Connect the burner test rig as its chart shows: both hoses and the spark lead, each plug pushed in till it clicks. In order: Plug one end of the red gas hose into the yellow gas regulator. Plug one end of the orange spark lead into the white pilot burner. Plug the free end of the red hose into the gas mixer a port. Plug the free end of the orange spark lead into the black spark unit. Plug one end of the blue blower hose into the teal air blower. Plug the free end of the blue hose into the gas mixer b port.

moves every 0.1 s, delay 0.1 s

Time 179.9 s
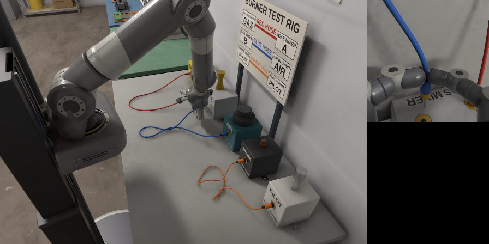C539 R511687502491591540469459586002t500485658i530617663m500510660r470616664e501540423

R501499500500501499500r500498501
R503498500501502498500i500498502r500499501
R504497501501502497500
R504497500501502497500i500501499
R504498500501502497500i500503497
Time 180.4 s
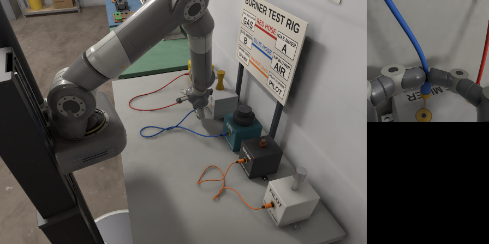C539 R512686502496591541470459586002t500485658i530615665m500510660r470614665e500539423

R505499500
R505499501
R506500502
R506500503
R504499503
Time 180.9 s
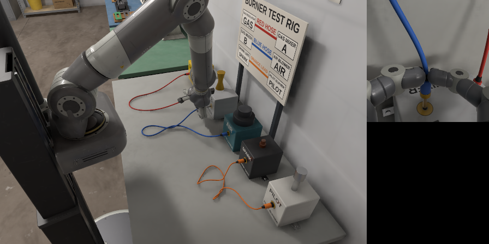C539 R516686503497591542470459586002t500485658i530613667m500510660r470614665e500539423

R503497503
R504498503
R505499502
R505500501
R506501501
